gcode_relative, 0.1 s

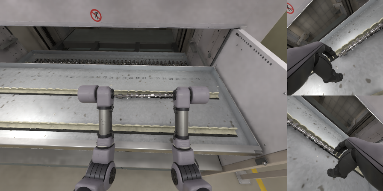R 642 -206 151, 5 0 -100, 100 0 5, 52, tips 15 13 124, 24 81 125, 5 81 125, -14 81 121, -35 81 109. L 644 206 152, 3 0 -100, -100 0 -3, 53, tips 15 -13 124, 24 -81 125, 5 -81 125, -14 -81 121, -35 -81 109. Base. Head 0 51. Camera 236 0 700, 63 0 -78, 0 -100 0

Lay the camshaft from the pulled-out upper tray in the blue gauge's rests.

T1 G91 G1 X15.1 Y2.7 Z-9.7 A0.0 B-3.4 C0.5 S44.2
T1 M100 (index) 0.7 -2.7 0.0
T1 M100 (middle) 0.0 -2.1 0.1
T1 M100 (ring) 0.2 -2.7 0.0
T1 M100 (little) 0.6 -3.1 0.0
T2 G91 G1 X14.9 Y-4.8 Z-7.0 A0.0 B-2.2 C0.5 S45.5
T2 M100 (thumb) 0.0 -4.4 0.0
T2 M100 (middle) 0.0 -1.9 0.1
